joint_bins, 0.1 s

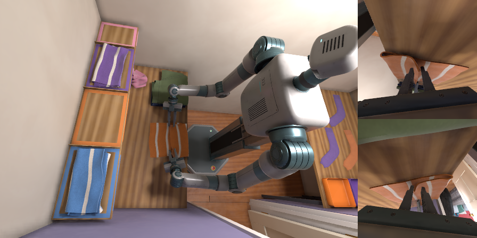R joints 1 4 -5 93 50 -91 113, 434 -53 33, -6 71 -70, -96 16 24, 25. L joints -3 14 -3 96 59 -87 115, 423 140 33, 1 -71 -70, 93 26 -25, 24. Torso joints 939. Base. Camera 584 338 1202, -16 -35 -92, -98 -1 17

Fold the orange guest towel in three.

128 130 128 131 129 126 128 50 128 130 129 131 128 126 128 47 128 128 128 128
